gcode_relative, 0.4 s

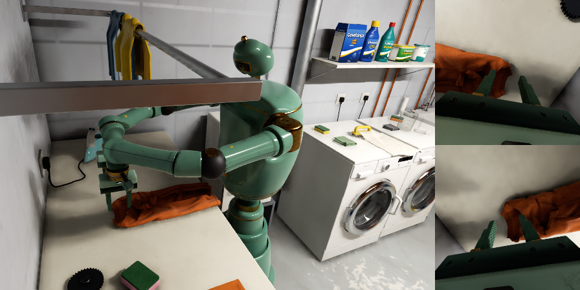R 604 -8 1005, 1 6 -100, -100 0 -1, 50. L 610 137 1002, 2 -3 -100, 100 1 1, 50. Base. Camera 687 967 1638, -41 -80 -44, -91 41 9

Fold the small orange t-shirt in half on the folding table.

T1 G91 G1 X0.3 Y-0.1 Z-41.1
T2 G91 G1 X0.4 Y-0.4 Z-41.5
